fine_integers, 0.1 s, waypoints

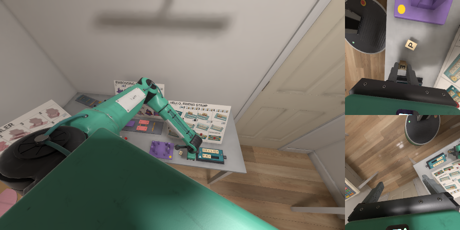R 407 -411 494, 0 0 -100, 0 100 0, 110. L 415 63 34, 1 0 -100, 95 32 1, 23. Base. Head 29 52. Camera 121 34 825, 54 30 -78, 48 -88 0
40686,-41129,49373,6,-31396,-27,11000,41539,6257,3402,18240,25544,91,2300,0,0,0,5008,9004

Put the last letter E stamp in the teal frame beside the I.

40692,-41080,49323,6,-31407,-13,11000,41539,6257,6402,18076,25600,86,31,-41,-61,-1,4928,8992
